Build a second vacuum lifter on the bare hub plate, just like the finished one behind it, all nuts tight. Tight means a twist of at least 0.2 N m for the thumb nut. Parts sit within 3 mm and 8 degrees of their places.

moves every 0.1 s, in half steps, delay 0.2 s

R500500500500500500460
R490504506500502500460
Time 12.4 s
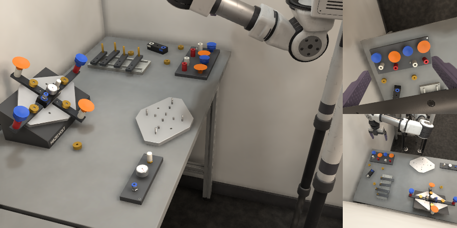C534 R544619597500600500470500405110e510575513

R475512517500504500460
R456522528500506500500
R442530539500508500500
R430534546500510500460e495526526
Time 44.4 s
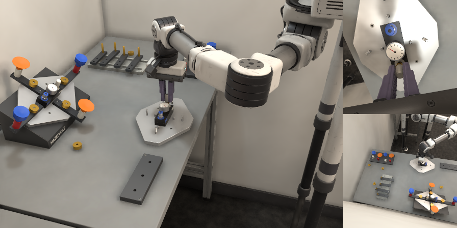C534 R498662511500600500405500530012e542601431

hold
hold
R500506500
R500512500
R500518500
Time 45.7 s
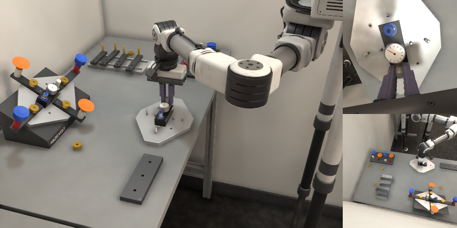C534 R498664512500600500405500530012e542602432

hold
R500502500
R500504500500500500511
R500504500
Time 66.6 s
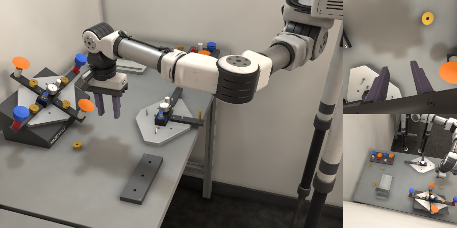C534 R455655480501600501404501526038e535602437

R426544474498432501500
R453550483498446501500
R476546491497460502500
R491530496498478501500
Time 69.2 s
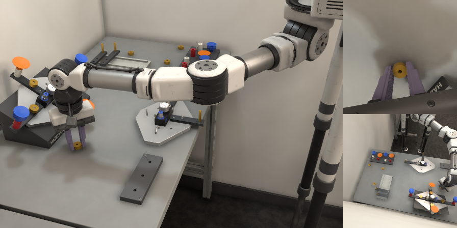C534 R434675472500600499411500454023e522612451

R555446519502430499500
R573458525502414499500e548470451
R581470527502410499500
R584480529501410497500
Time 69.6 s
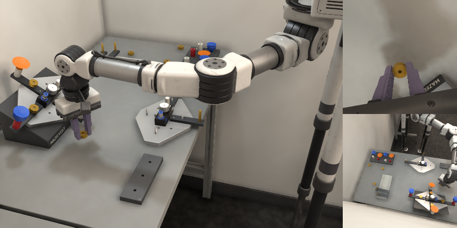C534 R440665474500600500428499431023e527608445

R585484531501410497500
R587490530502410499500e548490463
R589492529502408499500e549488464
R587494530501408497500e544486472
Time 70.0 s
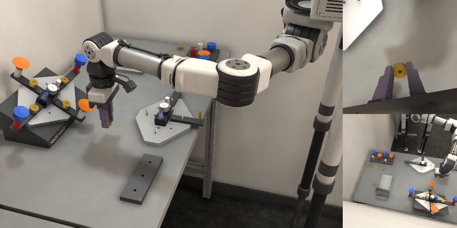C534 R458660480500600499486499401023e538604435

R587496530501410497500e541490476
R587494530502410499500e542488477
R588490532502410499500e544486476
R588494532502408499500e540486481
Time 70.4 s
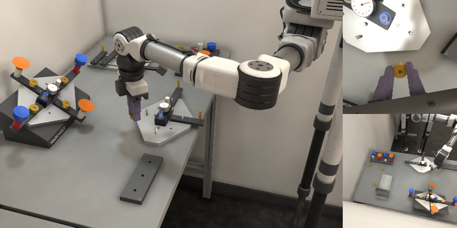C534 R479658487500600499558500419023e550600427

R587498530501408497500e536482486
R584506529501410497500
R579512528500416500500
R562522522500428500500
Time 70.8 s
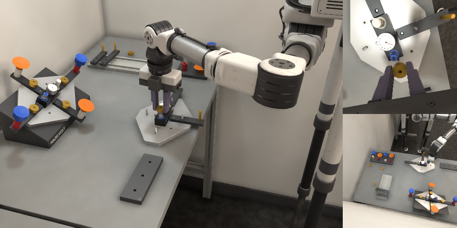C534 R496657492500600500594500465023e556597424

R540528513502446499500
R518520508502470499500
hold
hold
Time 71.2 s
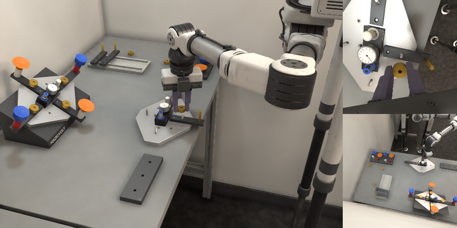C534 R510662497500600500598500520023e562598422

hold
R499506510
R497512518e481500507
R496514514e483498507
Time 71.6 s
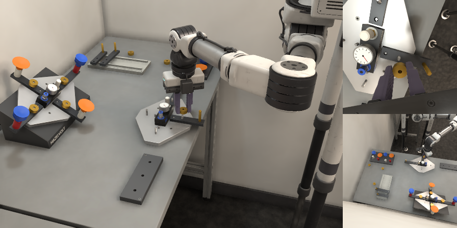C534 R510662497500600500598500522023e561598422

R499514505
R500514500
R500514500
R500510500
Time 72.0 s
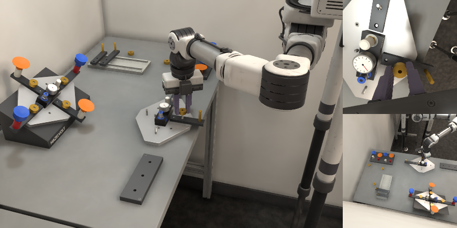C534 R509666499500600500598500521023e558598423

hold
hold
hold
R500504500
R500508500500506500500
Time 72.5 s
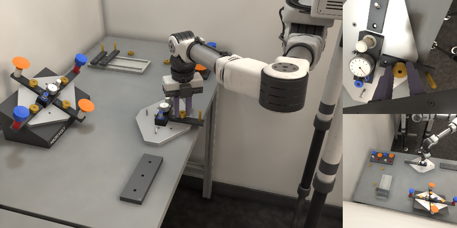C534 R509667499500600500598500521023e558599423

R500506500500544500500
R500502500500586500500e498502501
R500502500500608500500
R500502500500612500500
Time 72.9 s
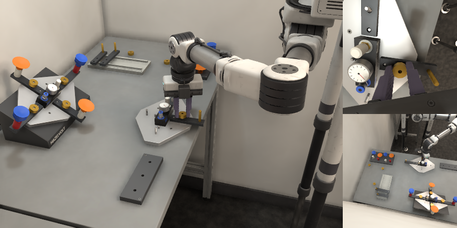C534 R509668500500600500599500490023e558600423

R499502498500610500500e500504500
R499502498500610500500
R497502499500610500500e498500501
R498502501500610500500
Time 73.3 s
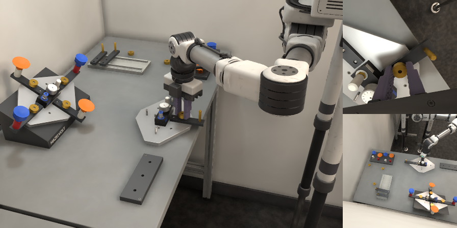C534 R510668499500600500560500420023e558601423

R498502501500610500500e497498502
R498502501500610500500
R498502501501610502500
R498502501501610502500e502504499
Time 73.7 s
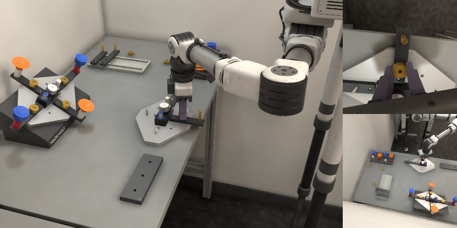C534 R510668499500600500492500400023e558601423

R498502501500610500500
R498502501500610500500e498498501
R498502501502610499500
R498502501502610499500
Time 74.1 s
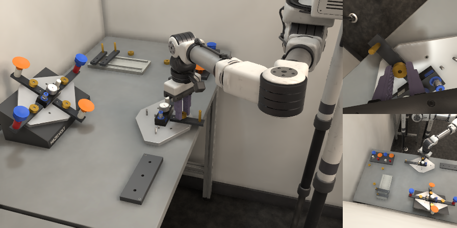C534 R510668499500600499416500446023e558602423

R499502503501612502500e502500499
R499502503501612502500
R499502503502610499500
R499502503502610499500e502504496
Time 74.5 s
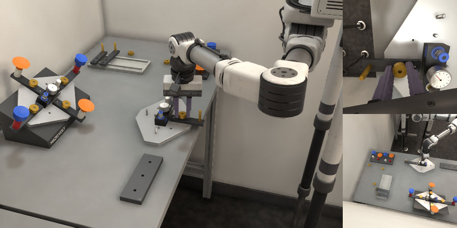C534 R509668499500600499403500526023e558602423

R499502503502610499500
R501502502502610499500
R501502502503610501500e503500501
R501502502502610499500
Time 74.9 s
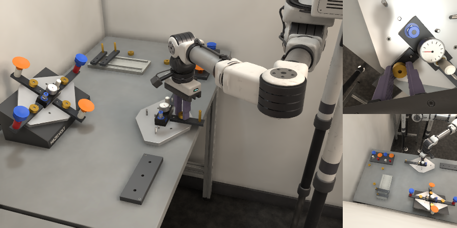C534 R509668499500600500453500588023e558603422

R501502502500610500500
R501502502502610499500e500502500
R500502500502610499500
R500502500500604500510
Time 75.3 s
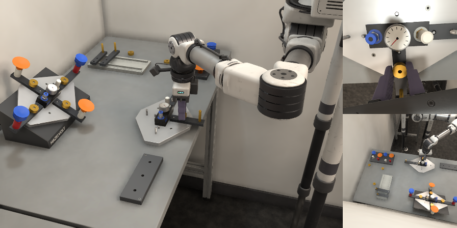C534 R509668499500600500532500595023e558603423

R500502500500566500509
hold
hold
hold
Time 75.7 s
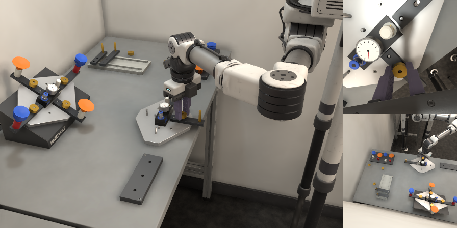C534 R509668499500600500574500568030e558603423

hold
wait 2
R500500500500454500500e500496500
R500500500500410500500
R500500500500392500500e502494499
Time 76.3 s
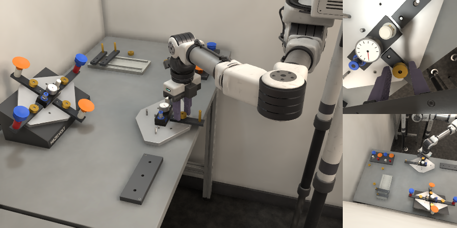C534 R509669499500600500573500568032e558604422

R500500500500390500500
R500498500500390500500
R500498500500390500500e502496499
R500500500500390500500
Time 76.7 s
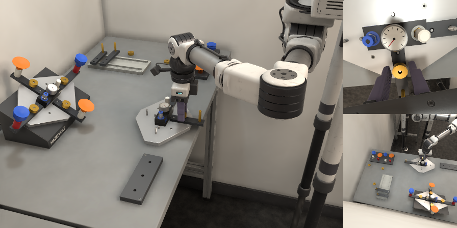C534 R509669499500600500509500600032e558603423

R500502500500390500500
R500500500500390500500e502494499
R502500499500390500500
R500500500499390498500
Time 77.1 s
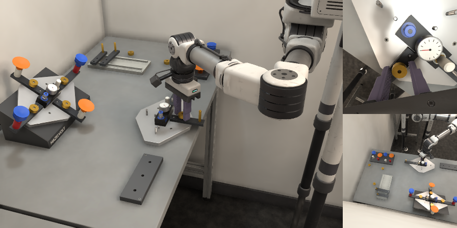C534 R509669499500600500426500567032e558602422

R500500500499390498500
R500500500500390500500e498494504
R500500500500390500500
R500500500500390500500
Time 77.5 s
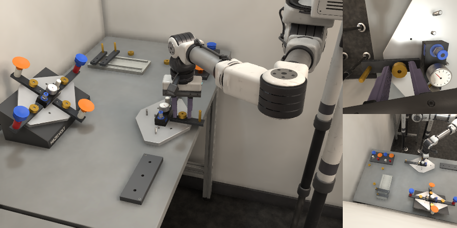C534 R509668499500600500400500491032e558602422

R500500500500390500500e498496504
R500500500500390500500
R500500500500390500500
R500500500499390498500e499496498
